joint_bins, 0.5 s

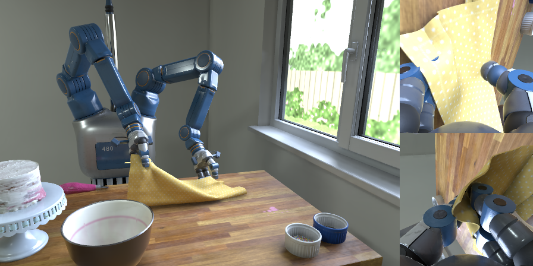R joints -29 62 -3 107 -143 37 -33, 556 94 158, 75 18 -64, -62 -15 -77, 0, tips 0 -5 117, 17 10 120, -17 9 120. L joints 39 56 5 122 -3 -57 153, 469 353 44, 73 23 -65, 62 20 76, 32, tips 0 28 116, 15 -26 117, -15 -26 117. Torso joints 360. Camera 1453 34 469, -94 26 -23, 26 96 1

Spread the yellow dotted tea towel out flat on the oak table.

128 128 128 128 128 128 128 0 128 128 128 128 128 128 128 128 128 128 127 128 129 128 128 128 45 128 122 129 128 132 128 128 132 128 128
